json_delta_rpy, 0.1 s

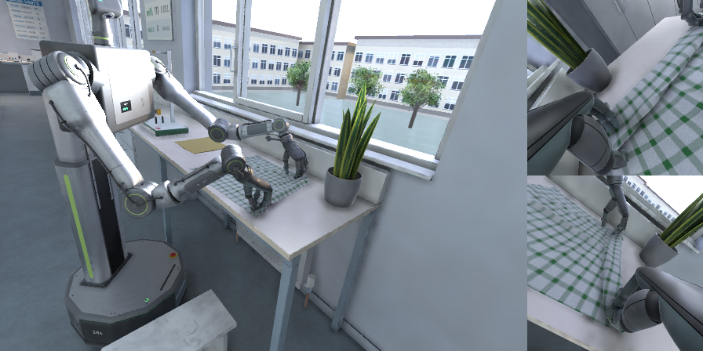R 675 -170 874, 0 0 -100, 74 67 0, 0, tips 11 55 145, 25 56 148, 5 69 150, -15 57 145, -33 60 130. L 827 181 879, 5 5 -100, -74 67 0, 44, tips 18 -25 148, 25 -87 149, 5 -87 149, -15 -87 145, -33 -90 130. Camera 738 -1000 1380, -4 91 -41, 99 8 9

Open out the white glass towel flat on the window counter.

{"left": {"position": {"x": -1.5, "y": 1.5, "z": 0.7}}}
